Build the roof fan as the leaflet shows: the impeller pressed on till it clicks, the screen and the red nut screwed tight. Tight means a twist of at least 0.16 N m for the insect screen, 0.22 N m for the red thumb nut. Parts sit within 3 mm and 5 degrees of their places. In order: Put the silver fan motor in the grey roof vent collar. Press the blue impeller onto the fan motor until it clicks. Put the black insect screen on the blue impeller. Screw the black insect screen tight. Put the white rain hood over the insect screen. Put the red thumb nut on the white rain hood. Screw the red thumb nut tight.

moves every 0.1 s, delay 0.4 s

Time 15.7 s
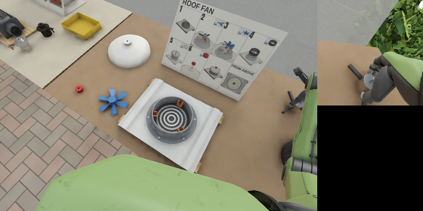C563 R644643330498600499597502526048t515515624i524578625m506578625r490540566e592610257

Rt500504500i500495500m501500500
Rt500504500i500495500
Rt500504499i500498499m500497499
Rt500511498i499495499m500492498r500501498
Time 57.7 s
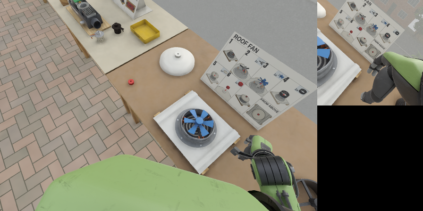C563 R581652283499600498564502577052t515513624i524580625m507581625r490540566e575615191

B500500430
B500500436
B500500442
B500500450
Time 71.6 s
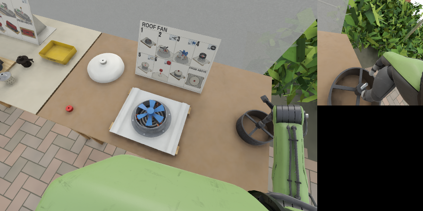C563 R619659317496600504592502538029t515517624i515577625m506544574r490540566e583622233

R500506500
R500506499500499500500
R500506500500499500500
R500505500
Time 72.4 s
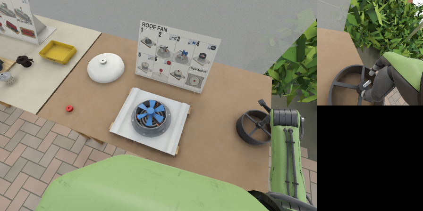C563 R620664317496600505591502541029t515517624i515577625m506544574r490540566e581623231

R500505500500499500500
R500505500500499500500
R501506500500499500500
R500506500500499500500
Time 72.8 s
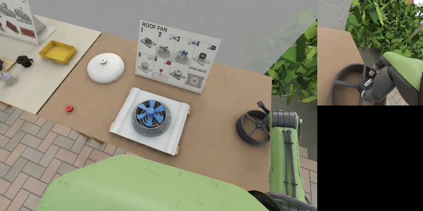C563 R620666317496600506591502542029t515517624i515577625m506544574r490540566e581623231

R500506500501499500500
R500506500
R500505500
R500502500500499500500
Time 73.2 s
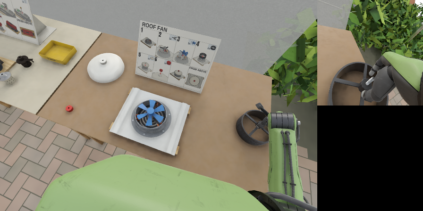C563 R620669317495600505590502543029t515517624i515577625m506544574r490540566e580623231

R500501500
hold
hold
hold
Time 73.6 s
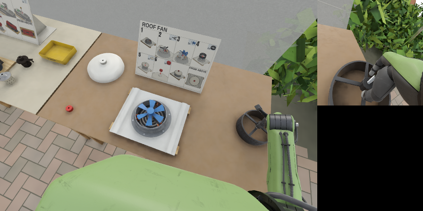C563 R620671317495600506590502544029t515517624i515577625m506544574r490540566e580624230

R498500500i500499500
Rt500503500i500497500
R498500500500499500500t500505500i500495500m500500499r500500499
R498500500t500503500i500497500m500500499r501500500
R498500500t500504500i500495500m501500500r501500500
Rt500504500i500495500m500500501r500500501
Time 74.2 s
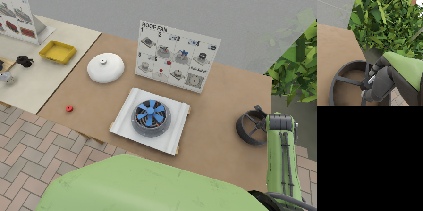C563 R619671317495600506589502545028t515517624i515576625m506544574r490540566e580624230

Rr499500500
Rt500504500i500495500
Rt500504500i500495500
Rt500504500i499500500
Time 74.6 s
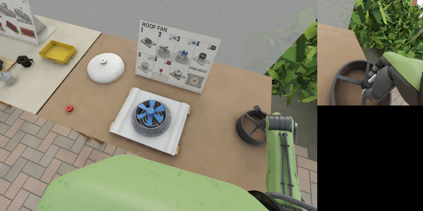C563 R619671317495600506589502545020t515522624i515571625m507543574r491540566e579624230

Rt500503499i500496499
Rt500510498i501488497m500500497r500500498
Rt501517495i503481494r500500497
Rt502519494i503480493m500500497
Rt502520494i503480493m500500497r500500497
Rm500500497r500500497
Ri503481494m500500497
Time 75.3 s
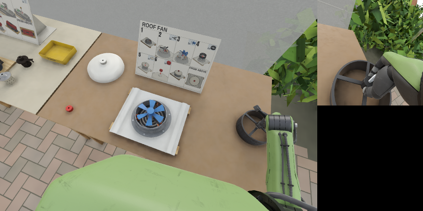C563 R619671317495600506589502545014t515526624i515567625m506543573r490540565e579624230

Rm500500497r500501497
hold
Rm500500497r500501497
R500499500
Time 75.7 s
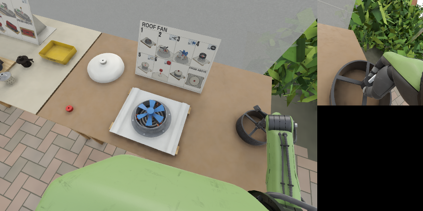C563 R619671317495600506589502545013t515526624i515566625m506544569r490540561e579624230

R500495500m500500497r500501498e500496500
R500488500e500488500
R500480500e500481500
R500475500t502520494m500501499r500501499e501478499
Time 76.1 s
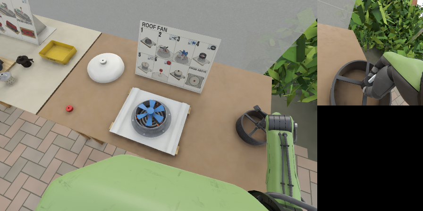C563 R619671317495600506589502545013t515526624i516566625m506544567r490541559e579624230

R500472500e501477499
R500474500e501477499
R500476500e500478499
R500477500e500478499
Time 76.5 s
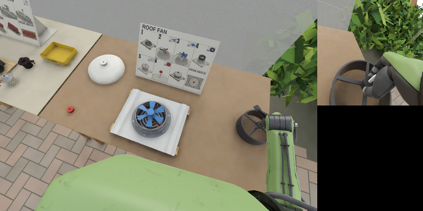C563 R619671317495600506589501545013t515526624i516566625m506544564r490542557e580622230

R500477500e500478499
R500479500e500478500
R500484500e499479500
R499491500e499487500
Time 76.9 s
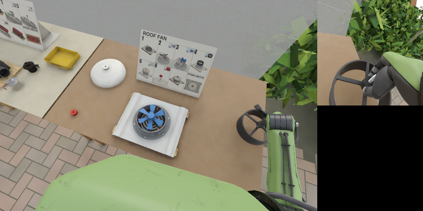C563 R619670317496600506589501545014t515526624i516566625m506545563r490543556e580622230

hold
hold
R500499500
hold
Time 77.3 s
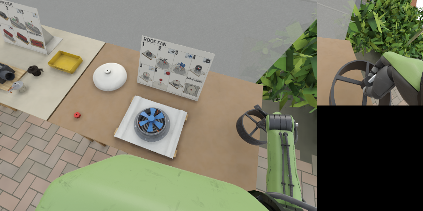C563 R619671317495600506589501545014t515526624i516566625m506545563r490543556e579623230

hold
R496498500500499500500
R492498499500498500500
R488497499500496500500
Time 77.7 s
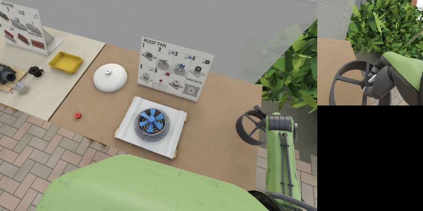C563 R619671317495600506589502545014t515526624i516566625m506545563r490543556e579624230

R485497499500495500500
R482497498500495500500
R481497497500495500500
R480497497500494500500
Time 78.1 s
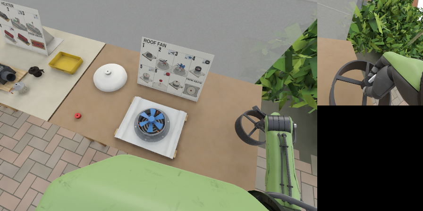C563 R616671317495600506588501548014t515526624i516566625m506545563r490543556e578624229

R479497498500493500500
R477496498500492500500
R475496497500492500500
R473496497500492500500
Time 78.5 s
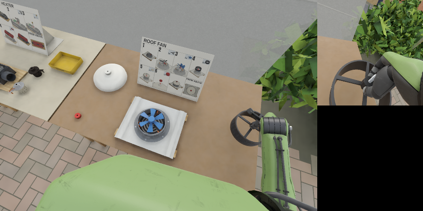C563 R609669315495600506583501555014t515526624i516566625m506545563r490543556e575626225

R472496497500492501500
R472496497500491500500
R473497496500491500500
R473497496500491500500
